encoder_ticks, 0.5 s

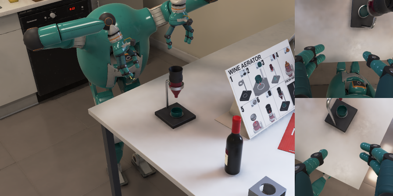R joints 129 74 -71 129 -80 75 -44, 435 -79 217, 31 28 -91, 65 -76 -1, 67, tips 0 -43 145, 12 41 146, -12 41 146. L joints 141 67 -77 99 -59 104 -16, 452 143 298, 0 0 -100, 12 -99 0, 79, tips 0 49 146, 12 -47 147, -12 -47 147. Torso joints 380. Base. Camera 1763 -589 979, -77 33 -54, 43 90 -6
3521,2893,1240,3512,1139,2899,1549,67,0,-43,145,12,41,146,-12,41,146,3653,2811,1176,3174,1373,3236,1871,79,0,49,146,12,-47,147,-12,-47,147,380,0,0,2048

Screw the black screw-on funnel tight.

3529,2888,1239,3471,1189,2949,1505,70,0,-44,145,12,43,146,-12,43,146,3653,2811,1176,3174,1373,3236,1871,79,0,49,146,12,-47,147,-12,-47,147,379,0,0,2048
